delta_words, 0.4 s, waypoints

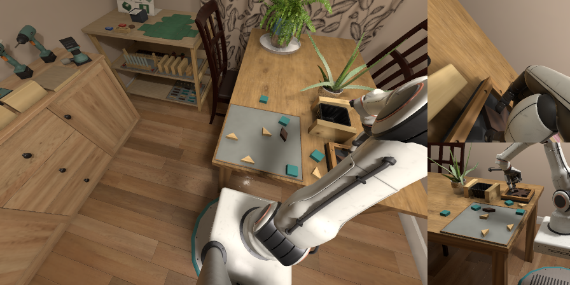R 677 615 305, -3 97 -24, 97 -2 -22, 23, tips 21 36 176, 21 98 177, 9 62 101, -14 57 93, -30 56 84. Base. Camera 669, 0 85 52, 100 0 0

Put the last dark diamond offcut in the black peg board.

R down 1 tipaway 0 close 5t500504500i500497500m500500505r500500500l501500500
